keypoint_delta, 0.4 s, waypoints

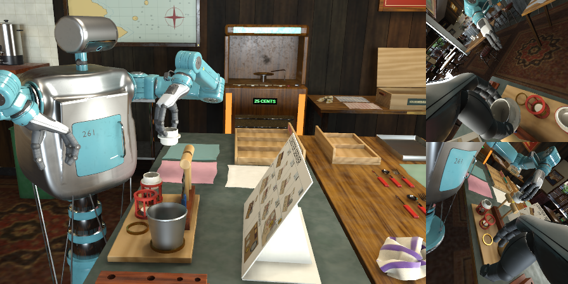R -398 338 952, 0 100 -1, 76 0 65, 50, tips 16 14 125, 21 80 126, 4 79 125. L -136 309 1175, 0 100 0, 46 0 89, 47, tips 15 -14 125, 21 -76 125, 4 -77 125. Base. Camera 601, 0 28 96, 100 -1 0

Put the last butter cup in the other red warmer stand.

R500500500497500497503500503t500500500m500500500 L443548478497500484502500516t501488499i500507499m500505499
